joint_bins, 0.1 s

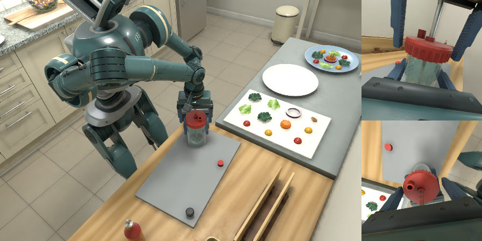R joints 123 5 -124 101 -58 59 136, 396 9 999, 0 0 -100, -86 -50 0, 98. L joints 15 42 -55 117 -48 0 -97, 404 -1 947, 53 -85 0, -85 -53 0, 71. Torso joints 421. Base. Camera 791 -590 1715, -43 56 -71, 83 55 -7

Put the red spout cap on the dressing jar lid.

129 128 129 128 129 129 128 228 128 128 128 128 128 128 128 127 128 128 128 128
